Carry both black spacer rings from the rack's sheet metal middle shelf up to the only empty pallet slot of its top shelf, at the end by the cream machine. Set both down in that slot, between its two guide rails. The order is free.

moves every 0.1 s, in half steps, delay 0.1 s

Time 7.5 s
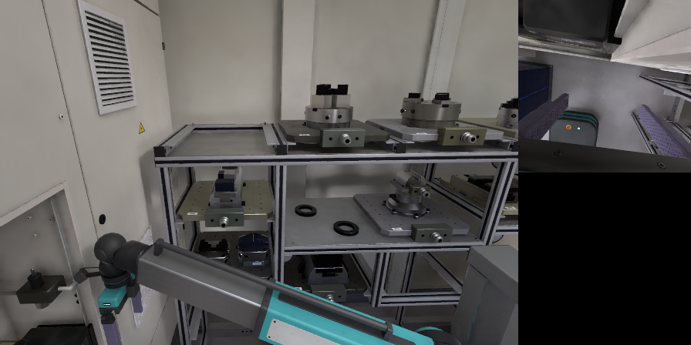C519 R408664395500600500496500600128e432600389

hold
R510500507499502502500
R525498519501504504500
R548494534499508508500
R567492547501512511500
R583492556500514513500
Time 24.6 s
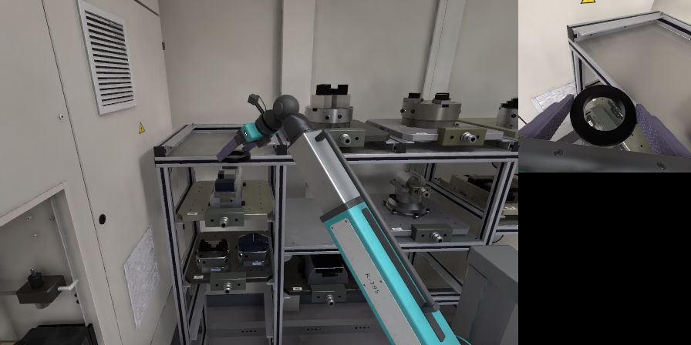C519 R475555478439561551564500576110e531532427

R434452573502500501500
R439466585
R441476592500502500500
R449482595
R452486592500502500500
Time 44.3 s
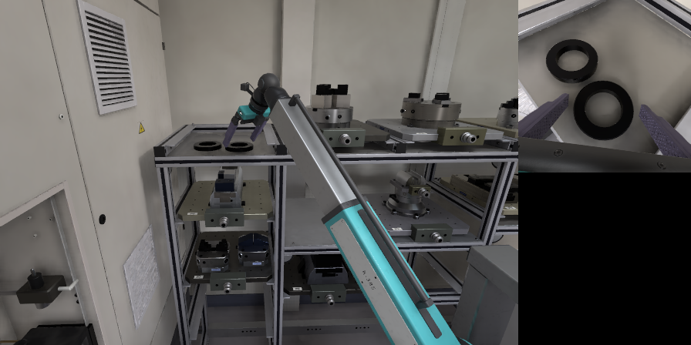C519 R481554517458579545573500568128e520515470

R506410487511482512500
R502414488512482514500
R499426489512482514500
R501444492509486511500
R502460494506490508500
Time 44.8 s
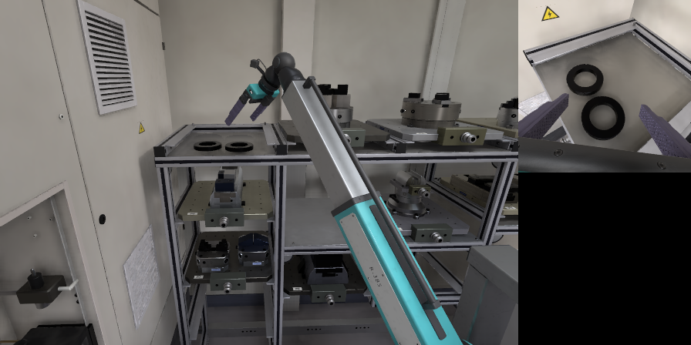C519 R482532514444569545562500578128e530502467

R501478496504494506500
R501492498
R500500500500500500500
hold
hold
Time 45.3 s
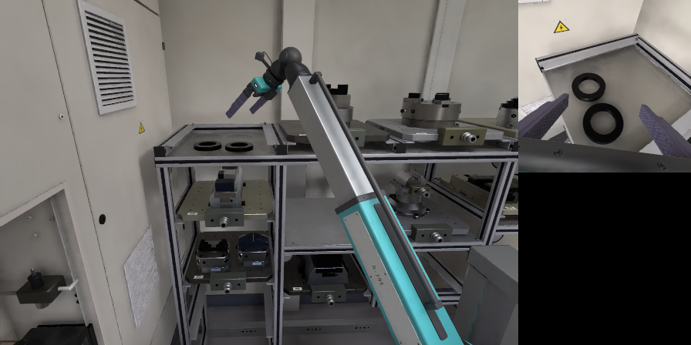C519 R483527513439566544558500581128e534499467

hold
hold
hold
hold
hold
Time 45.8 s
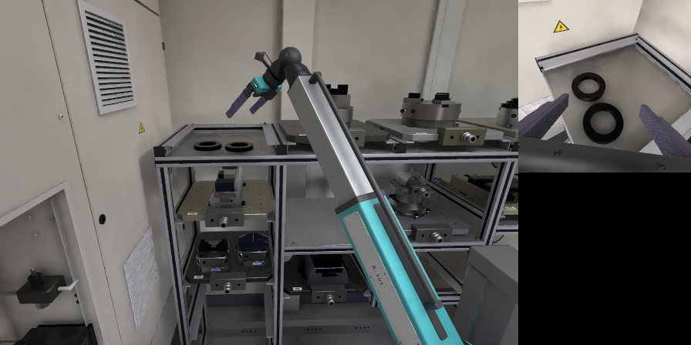C519 R483527513439566544558500581128e534499467

hold
hold
hold
hold
hold
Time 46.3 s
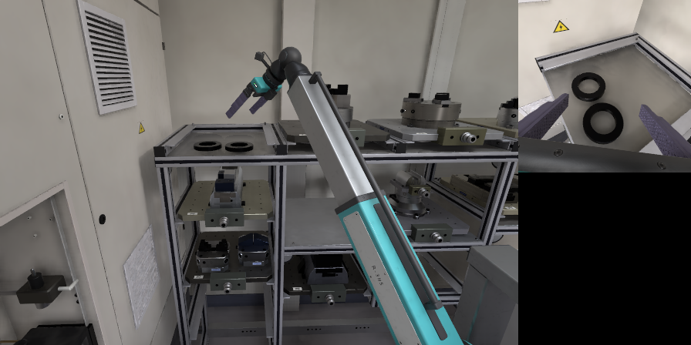C519 R483527513439566544558500581128e534499467

done
